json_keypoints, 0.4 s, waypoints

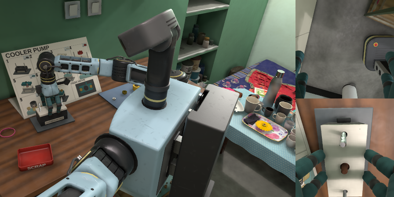R 586 -154 75, 0 0 -100, -89 46 0, 53, tips 19 -34 131, 19 34 131, -19 35 131, -19 -34 131. L 337 472 221, 0 0 -100, 0 -100 0, 112, tips 19 66 131, 19 -66 131, -19 -66 131, -19 66 131. Base. Camera -160 576 811, 32 -78 -55, -89 -44 11
{"right": {"points": [586.1, -153.6, 195.2, 618.1, -171.0, 75.3, 553.9, -137.4, 75.2], "thumb": [18.5, -34.3, 130.8], "index": [18.6, 34.4, 130.9], "middle": [-18.6, 34.6, 131.1], "ring": [-18.6, -34.2, 131.1]}, "left": {"points": [337.5, 472.2, 340.7, 337.3, 406.1, 220.9, 337.4, 537.8, 220.5], "thumb": [18.6, 66.1, 131.0], "index": [18.6, -66.1, 131.0], "middle": [-18.6, -66.1, 131.0], "ring": [-18.6, 66.1, 131.0]}, "base": [0.0, 0.0, 0.000]}

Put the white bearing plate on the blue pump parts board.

{"right": {"points": [586.2, -153.4, 204.7, 611.7, -167.3, 84.7, 560.7, -140.6, 84.6], "thumb": [18.5, -22.5, 128.9], "index": [18.6, 15.2, 127.0], "middle": [-18.6, 16.0, 127.2], "ring": [-18.6, -15.7, 127.2]}, "left": {"points": [337.5, 472.0, 340.7, 337.2, 405.9, 220.9, 337.4, 537.6, 220.5]}, "base": [0.1, 0.0, 0.000]}
